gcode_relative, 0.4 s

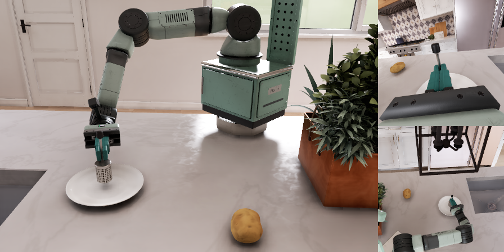R 600 31 105, 50 86 -5, 87 -50 0, 4. Camera 935 723 504, -62 -68 -40, -74 67 1

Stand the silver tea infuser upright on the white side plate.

G91 G1 X0.3 Y-0.3 Z-7.0 A0.0 B0.0 C0.0 S0.2
